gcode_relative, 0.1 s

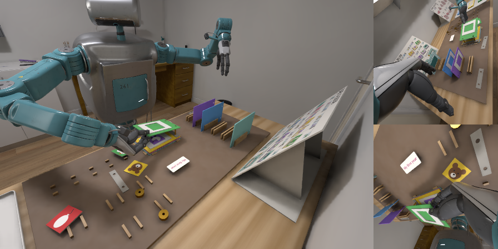R 550 -169 891, -25 97 -5, 2 -4 -100, 0, tips 16 41 124, 24 53 125, 4 53 125. L 495 327 1030, 0 0 -100, -76 65 0, 96, tips 15 12 123, 21 -106 124, 4 -106 125. Base. Camera 986 -426 1230, -59 62 -52, 71 70 4

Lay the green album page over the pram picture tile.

T1 G91 G1 X-0.1 Y-0.7 Z-0.9 A0.0 B0.3 C0.0 S0.0
